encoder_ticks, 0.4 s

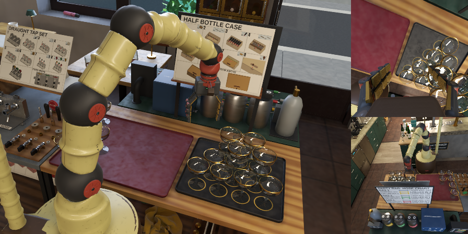R joints 29 10 24 85 0 60 -46, 542 -289 270, 0 -1 -100, 29 -96 1, 110. Torso joints 259. Camera -522 -349 944, 83 14 -54, 21 -98 7
2382,2160,2324,3011,2043,2736,1523,110,259

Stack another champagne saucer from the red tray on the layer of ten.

2276,2096,2359,3097,2045,2687,1816,110,259
